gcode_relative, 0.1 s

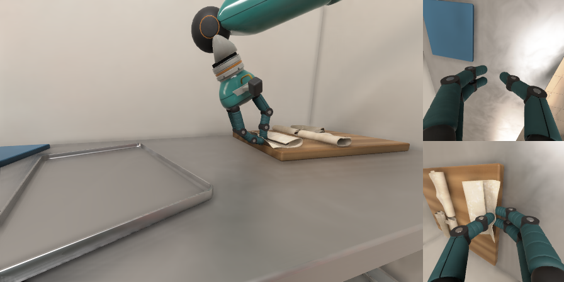R 509 -251 888, 0 -51 -86, 1 86 -51, 0, tips 0 -7 146, 12 10 147, -12 7 147. L 442 367 982, 17 1 -99, -98 -6 -17, 21, tips 0 20 145, 12 -19 146, -12 -19 146. Base. Head -18 12. Camera 183 -28 955, 93 -30 -21, -31 -95 0

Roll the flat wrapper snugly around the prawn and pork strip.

T1 M100 (thumb) 0.0 1.8 0.2
T1 M100 (middle) 0.0 -1.6 0.2
T2 G91 G1 X0.0 Y0.0 Z0.0 A0.0 B0.0 C0.0 S21.3
